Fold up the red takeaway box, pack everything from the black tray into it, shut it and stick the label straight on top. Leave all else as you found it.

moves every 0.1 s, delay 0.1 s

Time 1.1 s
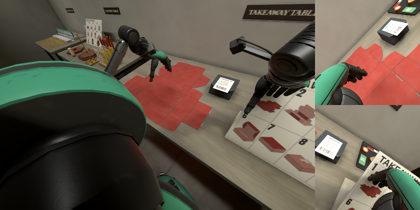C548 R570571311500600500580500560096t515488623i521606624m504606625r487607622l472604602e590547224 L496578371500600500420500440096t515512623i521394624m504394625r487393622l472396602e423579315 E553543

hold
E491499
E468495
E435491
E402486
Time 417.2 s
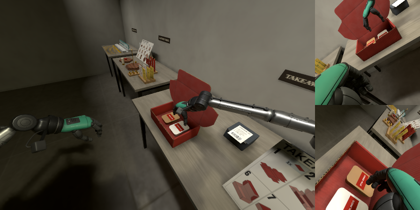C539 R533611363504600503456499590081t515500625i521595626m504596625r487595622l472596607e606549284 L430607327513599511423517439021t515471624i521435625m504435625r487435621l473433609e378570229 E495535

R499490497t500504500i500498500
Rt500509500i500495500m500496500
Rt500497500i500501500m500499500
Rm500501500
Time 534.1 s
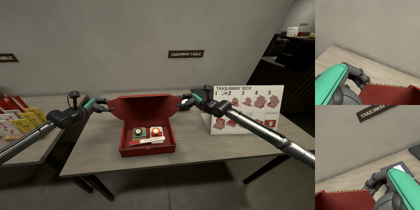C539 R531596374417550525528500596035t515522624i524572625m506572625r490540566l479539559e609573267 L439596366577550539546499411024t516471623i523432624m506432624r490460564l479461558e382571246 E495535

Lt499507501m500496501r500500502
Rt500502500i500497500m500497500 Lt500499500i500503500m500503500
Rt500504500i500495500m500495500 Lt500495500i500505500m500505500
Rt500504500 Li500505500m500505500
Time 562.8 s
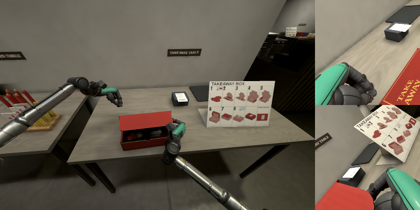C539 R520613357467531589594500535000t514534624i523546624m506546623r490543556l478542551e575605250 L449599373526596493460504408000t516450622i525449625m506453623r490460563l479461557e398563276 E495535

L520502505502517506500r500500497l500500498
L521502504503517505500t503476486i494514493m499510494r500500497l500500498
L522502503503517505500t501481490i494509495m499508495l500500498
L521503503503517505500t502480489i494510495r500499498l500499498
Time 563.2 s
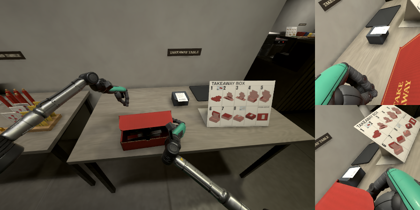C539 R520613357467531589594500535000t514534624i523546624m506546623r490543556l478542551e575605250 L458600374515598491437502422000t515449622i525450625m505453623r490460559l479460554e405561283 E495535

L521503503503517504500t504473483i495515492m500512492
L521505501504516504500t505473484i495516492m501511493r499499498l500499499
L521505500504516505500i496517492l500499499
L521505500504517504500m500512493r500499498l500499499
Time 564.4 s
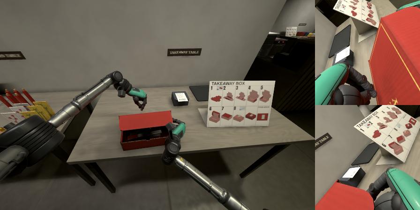C539 R520613357467531589594500535000t514534624i523546624m506546623r490543556l478542551e575605250 L477606374499600500405499468000t517446621i526452624m506457621r490457556l478458551e423560292 E495535

Lt500493496i495505498m499500500r500501501
Lt500492496i496507497r500501502l501501502
Rt503535483i495484491m498490493 Lt502485492i496511495m499503499
Lt504478487i495515493m499506497r499500500l500499500
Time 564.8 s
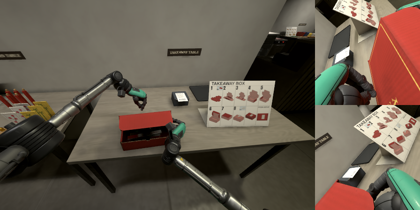C539 R520613357467531589594500535000t514534624i523546624m506546623r490543556l478542551e575605250 L477606374500600500405500468000t515446620i524451625m505458620r490458558l479459553e423560292 E495535

Lr499499498l500499498
L500500499t503485491i496510495m500504498
L500501497t501489494i496507497m500502499
L499502494500499500500t500494496i496505497m500499500r500500501l500501501
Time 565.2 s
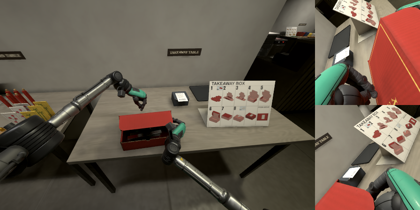C539 R520613357467531589594500535000t514534624i523547624m506546622r490543556l478542551e575605250 L477606374500600500405500468000t517444620i525453624m506458620r490457557l478458551e423561292 E495535

L499502493t499503501i497501499m500495503r501502503
L499502492t498516504i499494501m501487505r501503506l501503505
L498503492t499518505i500492502m501485506r500502507l501502507
L499503495i501493501
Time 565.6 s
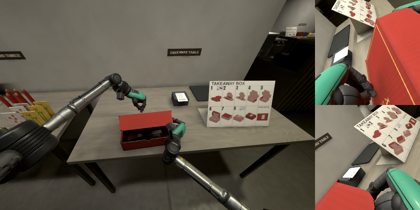C539 R520613357467531589594500535000t514534624i523547624m506547622r490543556l478542551e575605250 L476607370499600500406500467000t516446619i524450624m505458619r490460562l479461556e418563289 E495535

L500502497r500499503
L501502498r500500502
L501502498e497498499
L501502498r500500501
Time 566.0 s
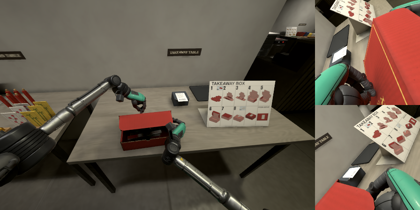C539 R520613357467531589594500535000t514534624i523547624m506547622r490543556l478542551e575605250 L476608369500600500406500467000t516446619i524449623m505457618r490460566l479461559e417563289 E495535

Ri495483491m498490494 L501502498
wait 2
R501501501 L500502499
R500500501 L500503500
R499500501 L500504500
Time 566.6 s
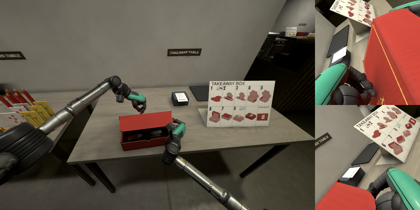C539 R520613356467532589594500535000t514534624i523547624m507547623r490543556l478542551e575605250 L476608369500600500406500467000t516446619i524449623m505457618r490460566l479461559e417563289 E495535

R499499501t502527489i496487493m498492495 L500504500
Rt500509497i499495498m499497498
R500499500t500499500i500501500m500501500
Rt500499500i500501500
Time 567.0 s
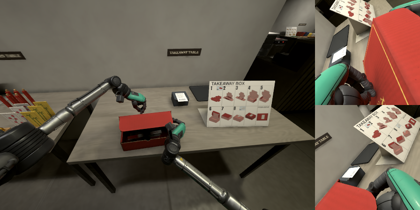C539 R520613356467532589594500535000t514533624i523547625m507547623r490543556l478542551e574605250 L476608369500600500406500467000t515446619i524450623m505457618r490460566l479461559e417563289 E495535

Rt500499500i500502500m501502500
Rt500498500i500502500m501503500
Rt500495499i500508500m501508500r500499501l500499501
Rt501497500i501514501m500510502r500500503l500500503
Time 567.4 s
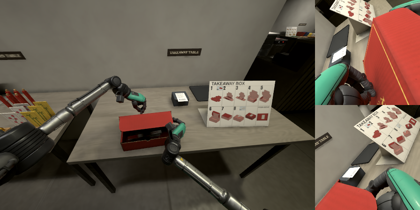C539 R520613356467532589594500535004t514531625i523550625m508550623r490543556l478542551e575605250 L476609369500600500406500467000t515446619i524450623m505457618r490460566l479461559e417563289 E495535

Rt501500500i500510501r500499504l500499504
Rt501504501m499505502r500499503l501497504
Rt501501500i500503500m499506501r500497504l501498505
R500500499t500497500i500505500m499507501r500498504
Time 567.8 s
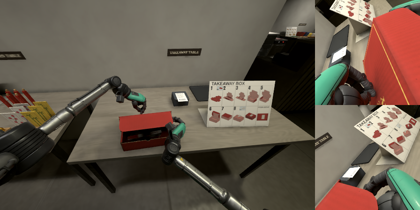C539 R520613356467532589594500535015t515531625i523561626m507560625r490541561l479539556e575605250 L476609369500600500406500467000t515446619i524450623m505457618r490460566l479461559e417563289 E495535

R500500498
R500500498r500500502l500500502
Rr500500502
Ri500501500
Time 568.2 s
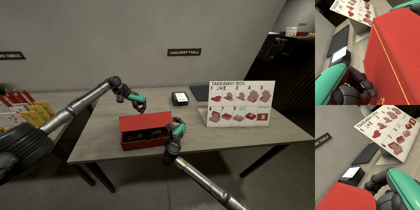C539 R520613356467532589594500535024t515527625i523566626m506566626r490540565l479539560e575605250 L476609369500600500406500467000t515446619i524450623m505457618r490460566l479461559e417563289 E495535

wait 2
R501500496
R501500492i500501500m500501500
R501500487
R503499483t500498500i500502500m500502500
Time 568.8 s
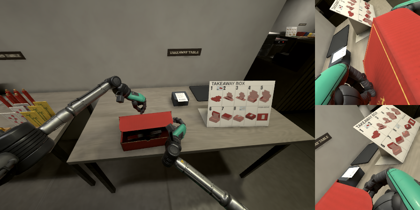C539 R520613354467532589594500535024t515527625i523567626m506566626r490540566l479539560e575606248 L476609369500600500406500467000t515446619i524450623m505457618r490460566l479461559e417563289 E495535

R508497478499499499500m500503500e517496487
R515494475497497498500m500502500
R524487482495494496500t501496500i500504500m500505500
R530480493493491494500t501498500i500502500m500501500
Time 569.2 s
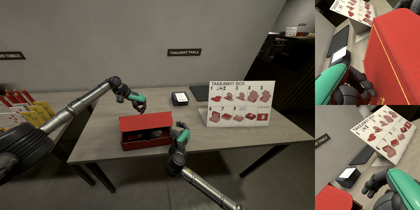C539 R523612345466535587593499537028t514525625i523568626m506569626r490540566l479539560e582604242 L476609369500600500406500467000t515446619i524450623m505457618r490460566l479461559e417563289 E495535

R526476500491489491500t500493500i500507500m500506500e541474505
R518474504492489489500t500498500i500501500m500501500
R510473506492489488500t500494500i500506500m500506500
R505473505492489488500t500499500i500501500m500501500
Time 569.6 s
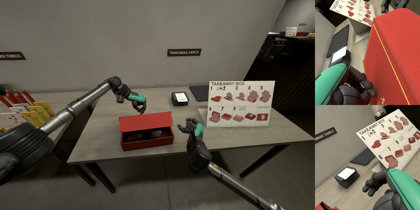C539 R534603343459549577586493551038t515520625i524574626m506573626r490540566l479539560e599594243 L476609369500600500406500467000t515446619i524450623m505457618r490460566l479461559e417564289 E495535

R501473505493489488500t500494500i500506500m500506500
R496475504494489487500t500499500i500501500m500501500e508485523
R491477504495490486500t500494500i500506500m500506500
R486479503496490486500t500499500i500501500m500501500
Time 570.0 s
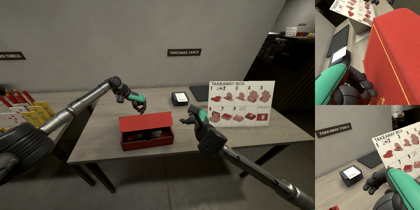C539 R534591345458566562573483567046t515516625i524578626m506578626r490540566l479539560e604586254 L476609369500600500406500467000t515446619i524450623m505457618r490460566l479461559e417564289 E495535

R482481502497490486500t500493500i500506500m500506500
R480484502498490486500t500498500i500501500m500501500
R478487502499490486500t500493500i500506500m500506500
R475490501499490485500t500498500i500502500m500502500
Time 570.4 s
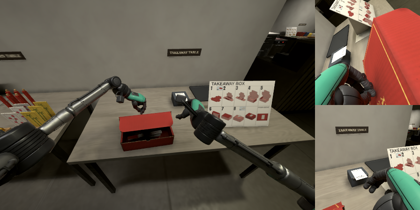C539 R527585345464576554559474576056t515511625i524582626m507582626r490540566l479539560e600586262 L476609369500600500406500467000t515446619i524450623m505457618r490460566l479461559e417563289 E495535

R472493500500490485500t500493500i500507500m500507500e482497525
R469495499501490486500t500497500i500503500m500503500
R468497498502489486500t500493500i500507500m500508500
R467499497503489486500t500497500i500503500m500503500
